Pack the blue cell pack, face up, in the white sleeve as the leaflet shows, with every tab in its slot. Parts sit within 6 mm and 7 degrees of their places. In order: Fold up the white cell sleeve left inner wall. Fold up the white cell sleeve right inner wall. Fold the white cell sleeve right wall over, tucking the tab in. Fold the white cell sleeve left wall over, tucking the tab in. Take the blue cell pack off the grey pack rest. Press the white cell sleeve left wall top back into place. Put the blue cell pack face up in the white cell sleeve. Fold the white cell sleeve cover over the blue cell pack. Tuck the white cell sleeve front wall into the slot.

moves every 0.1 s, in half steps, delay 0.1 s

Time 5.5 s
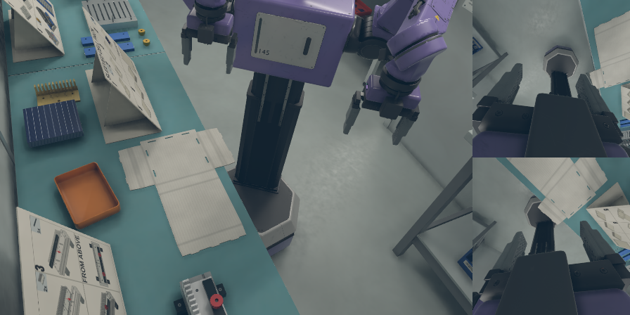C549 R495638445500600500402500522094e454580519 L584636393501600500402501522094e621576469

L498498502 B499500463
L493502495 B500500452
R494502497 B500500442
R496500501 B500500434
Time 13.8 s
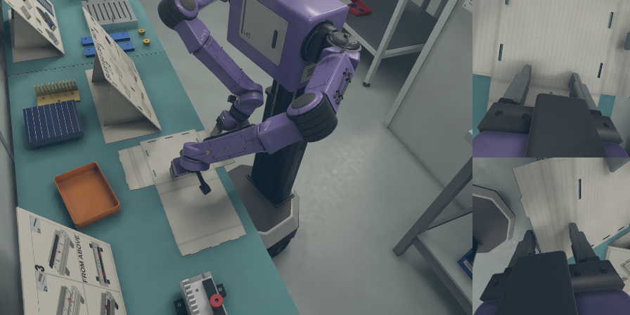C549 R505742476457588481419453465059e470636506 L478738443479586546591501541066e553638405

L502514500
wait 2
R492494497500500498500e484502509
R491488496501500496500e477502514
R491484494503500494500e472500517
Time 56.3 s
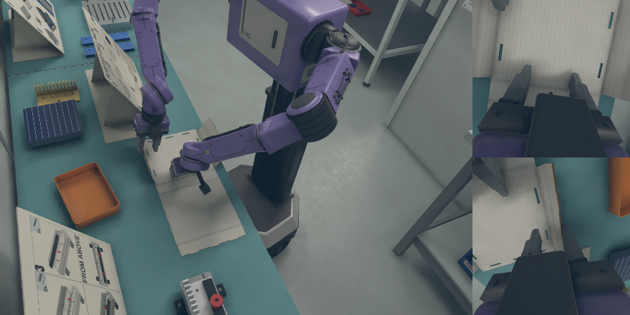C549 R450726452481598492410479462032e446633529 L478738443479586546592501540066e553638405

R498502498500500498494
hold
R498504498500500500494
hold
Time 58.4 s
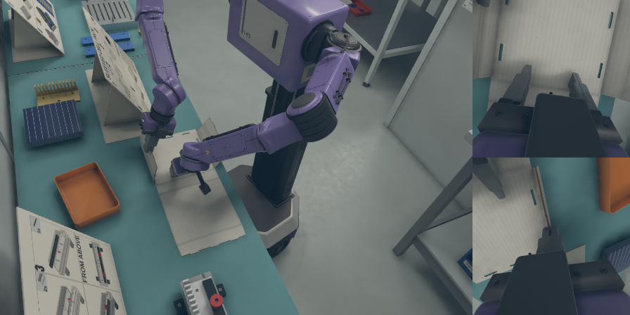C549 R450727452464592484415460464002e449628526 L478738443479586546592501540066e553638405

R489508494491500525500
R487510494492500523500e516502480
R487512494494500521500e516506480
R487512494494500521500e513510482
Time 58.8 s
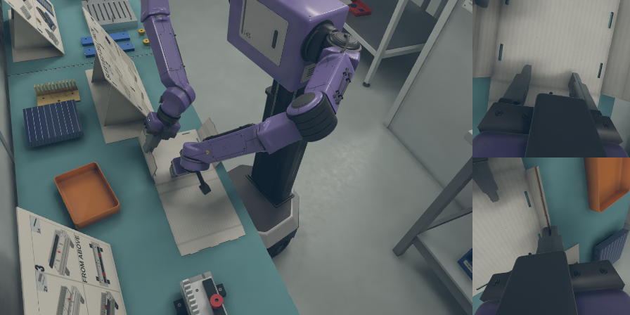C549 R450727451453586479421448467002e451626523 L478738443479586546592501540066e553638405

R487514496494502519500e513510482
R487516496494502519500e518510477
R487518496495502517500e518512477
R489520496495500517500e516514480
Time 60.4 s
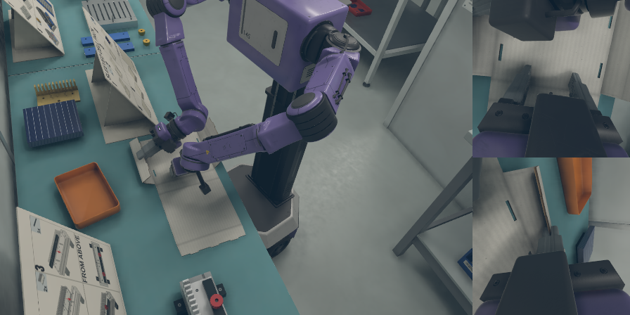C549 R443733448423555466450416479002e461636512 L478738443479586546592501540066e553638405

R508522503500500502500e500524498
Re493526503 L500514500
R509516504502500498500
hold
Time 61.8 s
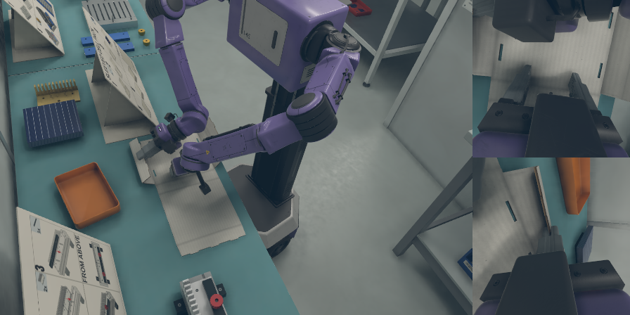C549 R443733449423554466450416479002e460637513 L478738443479586546592501540066e553638405

R515488505507500485500
R513490504507500485500 L500516500
R511492504506500487514
R508496501504500491510
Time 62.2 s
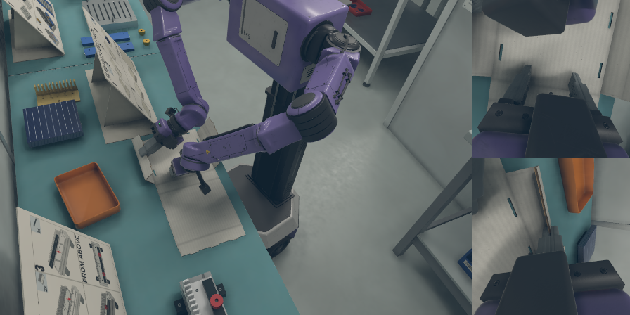C549 R446730449427561468444421476002e458633515 L478738443479586546592501540066e553638405

R504500501
hold
hold
R494504497
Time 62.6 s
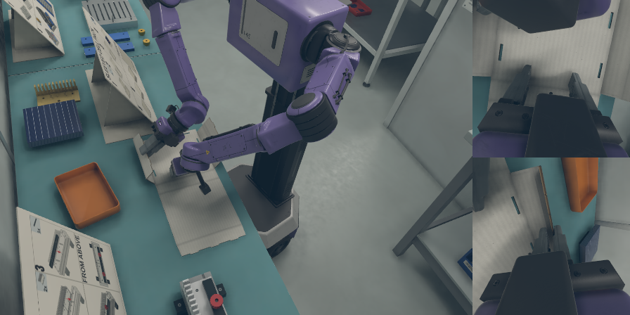C549 R447729450430564469441423475012e457631516 L478738443479586546592501540066e553638405

R491508496
R489510496
R489512496
R489512496
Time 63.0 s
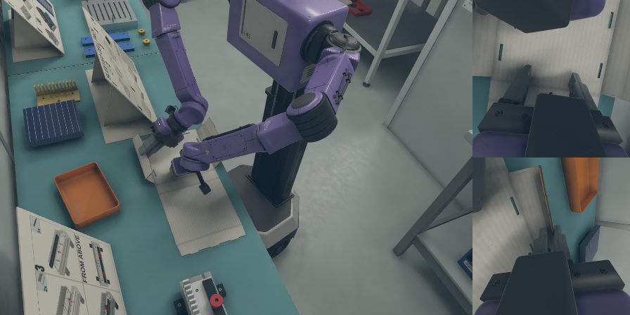C549 R446730450430564469441423475012e457632516 L478738443479586546592501540066e553638405

R489512496
hold
R494506497
hold
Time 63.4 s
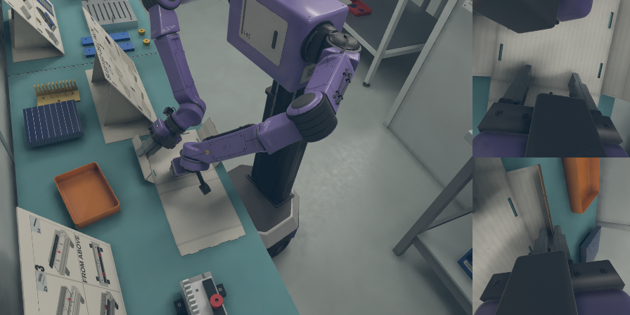C549 R444731449430564469441423475012e457633516 L478738443479586546592501540066e553638405

hold
R496504497504500491500
R495504495509500481500
R493504495514502470500e472494530
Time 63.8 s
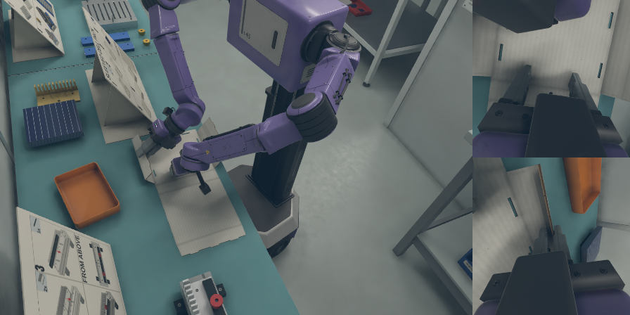C549 R444732449431566470439425474012e457633516 L478738443479586546592501540066e553638405

R493506495517500462500
R491506496518500458500
R491506496518500457500
R491506494516500456500
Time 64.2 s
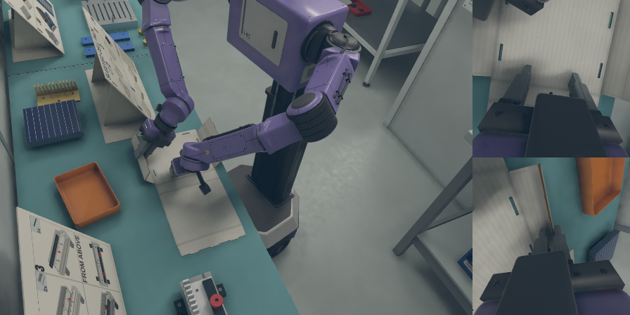C549 R443732449450584479423446467012e451632522 L478738443479586546592501540066e553638405

R493506495516500456500
R493508495516500458500
R493508495515500460500
R492508497514500466500
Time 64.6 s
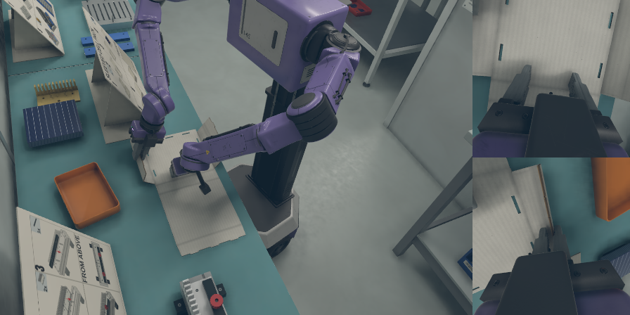C549 R443733448470594487413467463012e448635525 L478738443479586546592501540066e553638405

R494508497511500474500
R496506497507500483500
hold
hold
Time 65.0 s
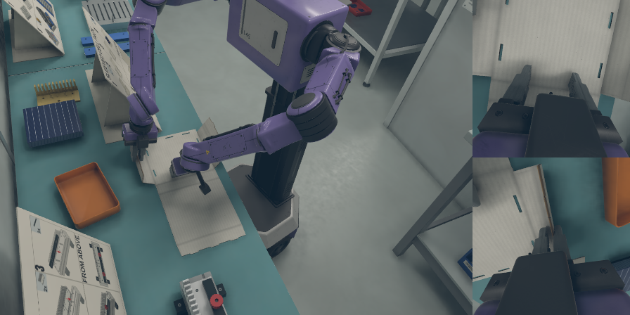C549 R442734448484599493409483462012e447640526 L478738443479586546592501540066e553638405

hold
hold
R496502497497500504500e495506503
R494502497497500506496e498502502
hold
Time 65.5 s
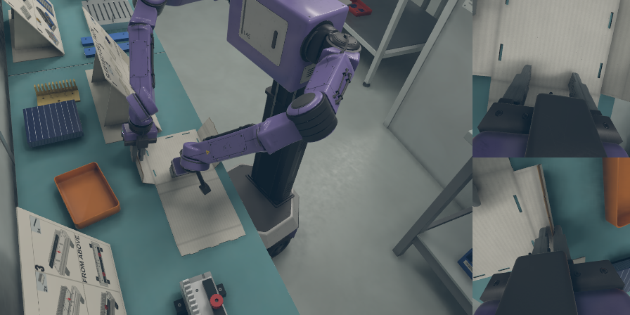C549 R442734448484598493409482462012e447640526 L478738443479586546592501540066e553638405

R498504498500498502497
hold
hold
hold
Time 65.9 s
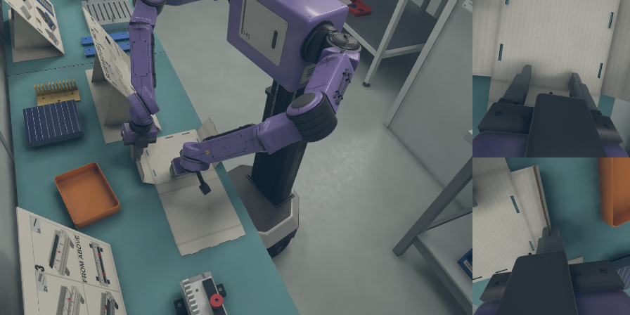C549 R441733448481598491410479462002e447639526 L478738443479586546592501540066e553638405

R500506500496500511497
R500508500492500523500
R500508500488500530500
R500510500486500532504
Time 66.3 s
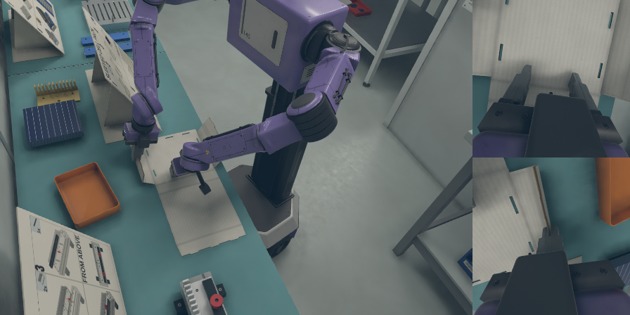C549 R441733448475596489411473462002e447638526 L478738443479586546592501540066e553638405

R500510500488500530500e515484482
R500510500488500530500e518490479
R500510500488500530500e518496479
R500512500488500530500
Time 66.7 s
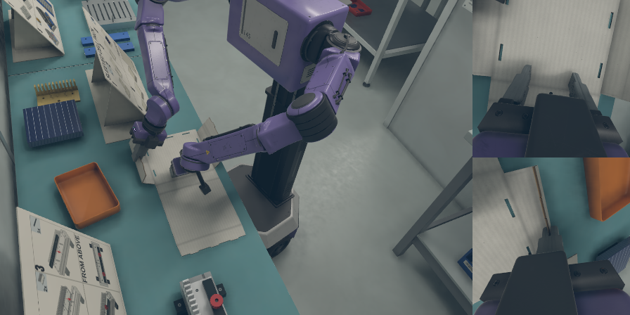C549 R441734448454587479420450467002e451633522 L478738443479586546592501540066e553638405

R500512500488500532500
R500512500488500532500
R500512500488500530500
R500512500491500527500
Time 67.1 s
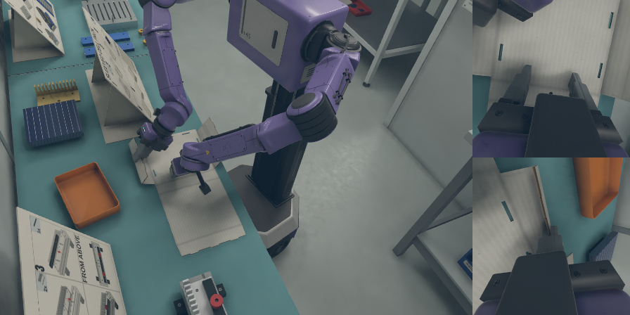C549 R441735447440575473431434471002e454634518 L478738443479586546592501540066e553638405

R500512500494500519500
R500510500496500513500
R502510500496502513500
R502510500495502517500
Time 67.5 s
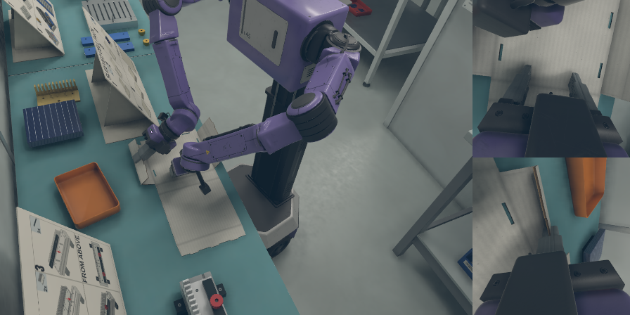C549 R441736447430564469441423475002e458636514 L478738443479586546592501540066e553638405

R502512500492502521500e517530485
R502510500492500521500e510538492 Le496508501
R504510501495500515500e500536500
R506508503499500506500e490524508
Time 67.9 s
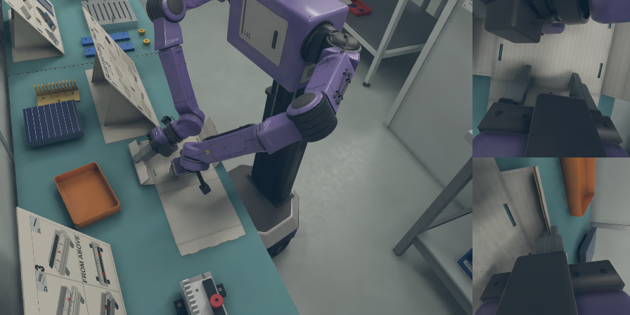C549 R441736447422553466451415480002e461640512 L478738443479586546592501540066e553638405

R506508503
R508508503503500496500
R509508504
R511508504 L500514500
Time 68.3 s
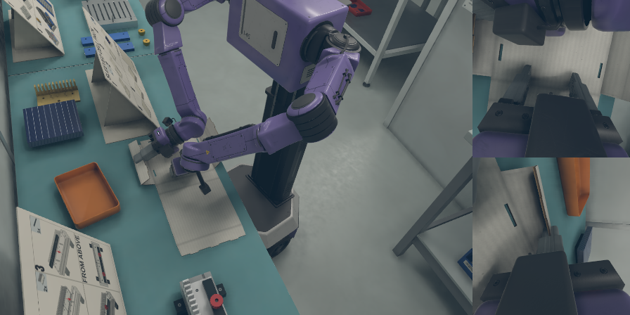C549 R441736447420550465454413481002e460643513 L478738443479586546592501540066e553638405

R513510504
R515512505503500494500
hold
hold
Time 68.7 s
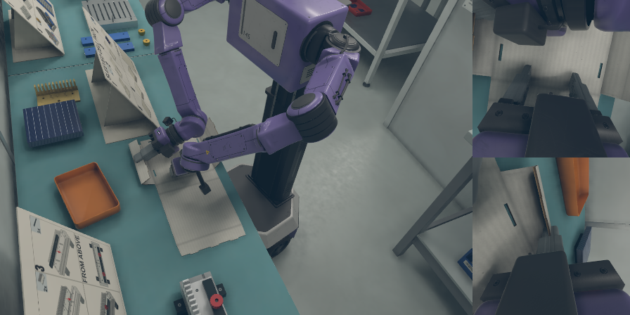C549 R441736448420549465455413481002e460643513 L478738443479586546592501540066e553638405

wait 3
R513514506
R513516506
hold
R513518504
R513520506
R513520506
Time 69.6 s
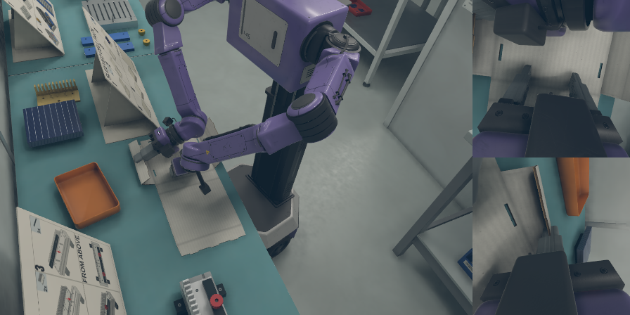C549 R441736448420549465455413481002e460643513 L478738443479586546592501540066e553638405

R513520506
R513520506
hold
R515518507
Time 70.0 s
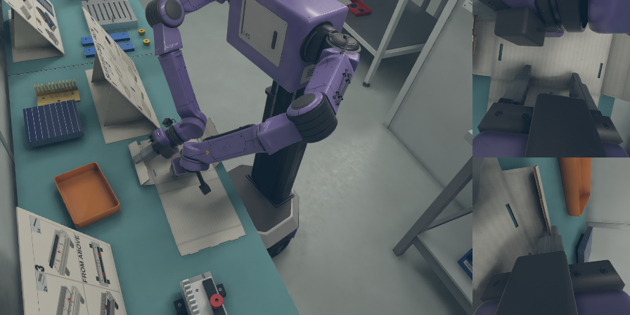C549 R440737447420549465455413481002e460644513 L478738443479586546592501540066e553638405

hold
hold
hold
hold
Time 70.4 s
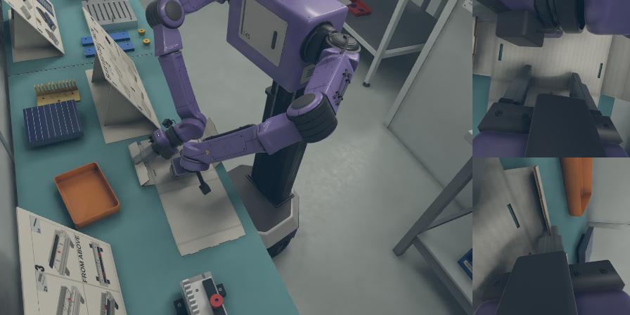C549 R440738447420549465454413481002e460644512 L478738443479586546592501540066e553638405

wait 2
R517512507
hold
R519512507
hold
R521512508
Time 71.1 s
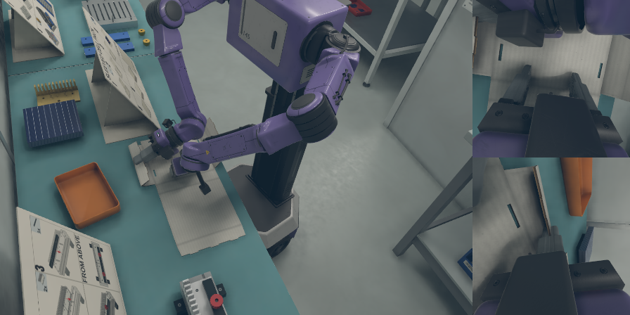C549 R440738447420549465455413481002e460644512 L478738443479586546592501540066e553638405

hold
hold
R523512508
hold
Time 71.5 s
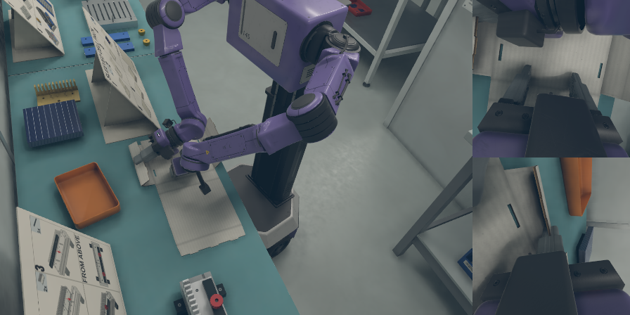C549 R440738447420549465455413481002e460644512 L478738443479586546592501540066e553638405

R525512509
hold
R525514509
R525514509
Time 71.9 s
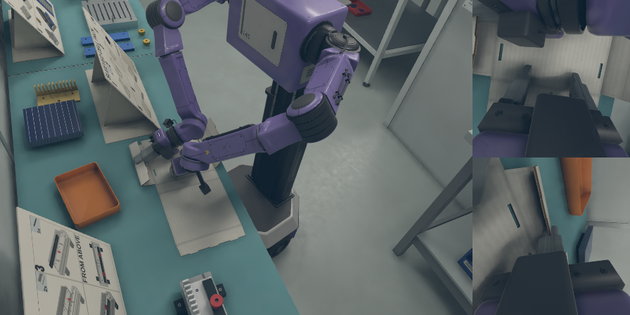C549 R441738448420549466455413481002e460644512 L479738443480586546592501540066e553638405

hold
hold
hold
L498512500
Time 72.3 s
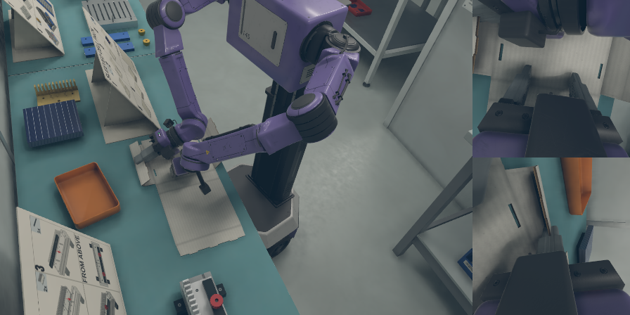C549 R441738448420549466455413481002e461645512 L479738443480586546592501540066e553638405

hold
hold
R517508505503498492500
R513504504503500492500
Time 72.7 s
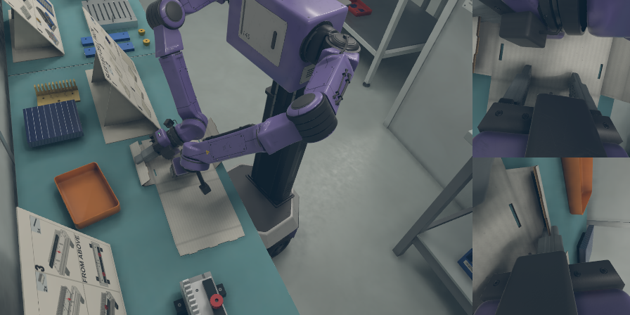C549 R441738448420549466455413481002e461645512 L479738443479586546592501540066e553638405

R508500503
R504494501
R504490501
R508486503 L500514500
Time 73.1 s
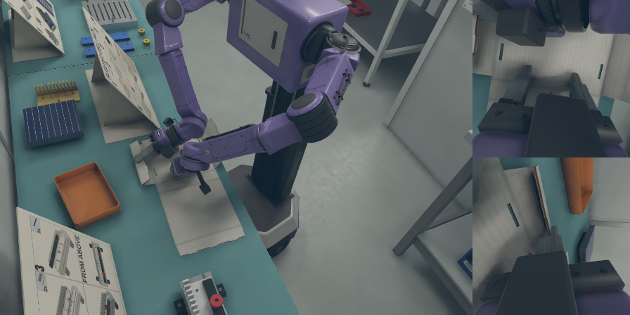C549 R441737448421551467452414481002e460643513 L479738443479586546592501540066e553638405

R511484504
R515484507
R517486507e498488502
R519490507e498494502 L500516500
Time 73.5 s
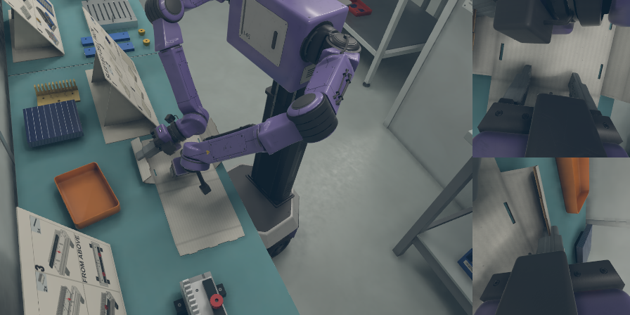C549 R443734449421551467452414481002e460640513 L479738443479586546592501540066e553638405

R519498507
R517506507
R513514506
R511520504
